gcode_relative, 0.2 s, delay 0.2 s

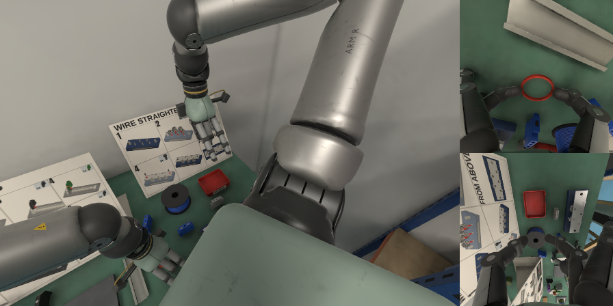R 353 -401 262, 0 0 -100, -90 44 0, 26, tips 0 -23 145, 23 102 129, 0 21 147, -23 102 129. L 340 -119 3, -3 -12 -99, 99 -12 -1, 46, tips 0 35 130, 23 -99 133, 0 -30 130, -23 -92 138. Base. Head -63 43. Camera 91 -76 590, 33 -64 -69, -89 -46 0

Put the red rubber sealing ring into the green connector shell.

T1 G91 G1 X0.0 Y0.0 Z0.0 A0.0 B0.0 C0.0 S26.3
T2 G91 G1 X-0.3 Y-1.1 Z8.8 A0.0 B0.0 C0.0 S31.0
T2 M100 (ring) 0.0 2.1 0.6
